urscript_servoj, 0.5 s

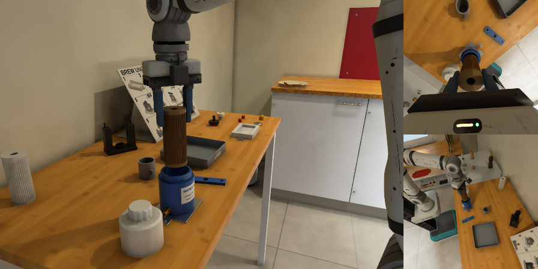R joints 27 9 93 0 78 -160, 479 -211 221, 0 0 -100, -73 -69 0, 51. Torso joints 405. Camera 265 350 395, 25 -91 -33, -97 -26 0
servoj([0.4665, 0.1575, 1.6230, 0.0008, 1.3658, -2.7967])
rq_move(137)
set_torso([0.405])

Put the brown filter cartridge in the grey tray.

servoj([0.5899, 0.2856, 1.4576, -0.0010, 1.3995, -2.8257])
rq_move(160)
